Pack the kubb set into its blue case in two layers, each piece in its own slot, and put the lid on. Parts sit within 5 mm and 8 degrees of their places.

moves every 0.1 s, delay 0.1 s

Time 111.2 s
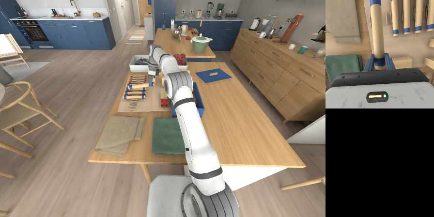C545 R477620431480598491499509600029e516561347 E503546

R567500484497501492500
R567499484496502492500
R567500484496502493500
R567501484497501493500
R567500484497501493500
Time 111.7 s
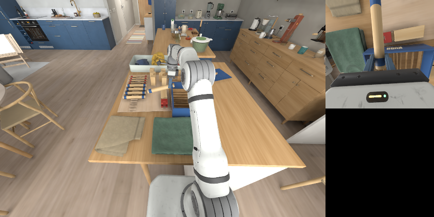C545 R513619424493599486504514599029e530549341 E503546

R566500484497501494500
R566503485497501495500
R563504485498501495500
R549505488498501496500
R532504492
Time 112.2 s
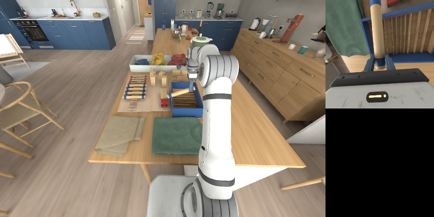C545 R548620417503598482508518598029e543543336 E503546

R517503496499500498500
R508501498
hold
R500500500
hold
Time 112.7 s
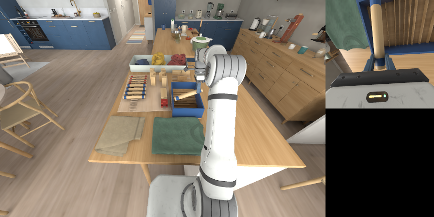C545 R558621415506598480509519598029e547543336 E503546

hold
hold
R500511499
R500524498501499501500
R500535499
R500539500
